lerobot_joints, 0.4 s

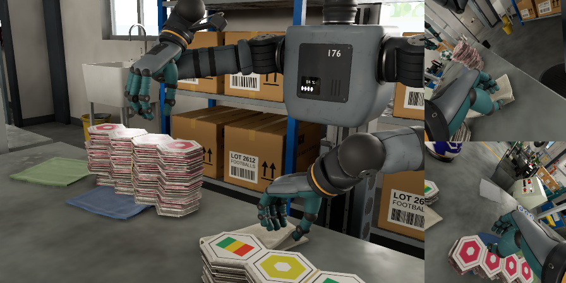R joints 73 55 -45 124 63 -105 58, 434 -198 216, -1 0 -100, 100 -9 -1, 30, tips 15 25 124, 21 69 126, 4 69 125, -12 70 122, -27 72 109. L joints 66 50 -81 98 117 -61 -71, 374 74 30, -4 -17 -98, 24 96 -17, 24, tips 15 -27 124, 21 -66 125, 4 -66 125, -13 -66 122, -28 -68 110. Torso joints 653. Camera 960 382 369, -74 -62 -27, -64 77 0
{"right_j1.pos": 73.5, "right_j2.pos": 54.7, "right_j3.pos": -45.5, "right_j4.pos": 123.6, "right_j5.pos": 63.1, "right_j6.pos": -105.0, "right_j7.pos": 58.2, "right_grip.pos": 31, "right_thumb_x.pos": 15.1, "right_thumb_y.pos": 24.7, "right_thumb_z.pos": 124.5, "right_index_x.pos": 21.0, "right_index_y.pos": 69.3, "right_index_z.pos": 125.6, "right_middle_x.pos": 4.0, "right_middle_y.pos": 69.3, "right_middle_z.pos": 125.2, "right_ring_x.pos": -12.4, "right_ring_y.pos": 69.7, "right_ring_z.pos": 121.7, "right_little_x.pos": -27.4, "right_little_y.pos": 71.7, "right_little_z.pos": 109.3, "left_j1.pos": 66.2, "left_j2.pos": 49.9, "left_j3.pos": -80.6, "left_j4.pos": 98.2, "left_j5.pos": 117.4, "left_j6.pos": -60.6, "left_j7.pos": -70.6, "left_grip.pos": 25, "left_thumb_x.pos": 15.1, "left_thumb_y.pos": -27.5, "left_thumb_z.pos": 124.3, "left_index_x.pos": 21.0, "left_index_y.pos": -66.2, "left_index_z.pos": 125.0, "left_middle_x.pos": 4.0, "left_middle_y.pos": -65.9, "left_middle_z.pos": 125.2, "left_ring_x.pos": -12.8, "left_ring_y.pos": -66.4, "left_ring_z.pos": 121.8, "left_little_x.pos": -27.9, "left_little_y.pos": -67.7, "left_little_z.pos": 109.7, "t1.pos": 653.5}

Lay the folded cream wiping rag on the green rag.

{"right_j1.pos": 73.5, "right_j2.pos": 54.6, "right_j3.pos": -45.5, "right_j4.pos": 123.5, "right_j5.pos": 63.1, "right_j6.pos": -105.0, "right_j7.pos": 58.1, "right_grip.pos": 31, "right_thumb_x.pos": 15.3, "right_thumb_y.pos": 24.3, "right_thumb_z.pos": 124.5, "right_index_x.pos": 20.9, "right_index_y.pos": 69.5, "right_index_z.pos": 125.7, "right_middle_x.pos": 4.1, "right_middle_y.pos": 68.9, "right_middle_z.pos": 125.4, "right_ring_x.pos": -12.5, "right_ring_y.pos": 69.6, "right_ring_z.pos": 121.8, "right_little_x.pos": -27.2, "right_little_y.pos": 72.1, "right_little_z.pos": 109.5, "left_j1.pos": 68.7, "left_j2.pos": 56.1, "left_j3.pos": -80.7, "left_j4.pos": 99.3, "left_j5.pos": 122.0, "left_j6.pos": -64.4, "left_j7.pos": -74.5, "left_grip.pos": 24, "left_thumb_x.pos": 15.1, "left_thumb_y.pos": -27.6, "left_thumb_z.pos": 124.3, "left_index_x.pos": 21.0, "left_index_y.pos": -66.1, "left_index_z.pos": 125.0, "left_middle_x.pos": 3.6, "left_middle_y.pos": -65.7, "left_middle_z.pos": 124.8, "left_ring_x.pos": -12.8, "left_ring_y.pos": -66.4, "left_ring_z.pos": 121.8, "left_little_x.pos": -28.3, "left_little_y.pos": -67.3, "left_little_z.pos": 109.6, "t1.pos": 653.2}
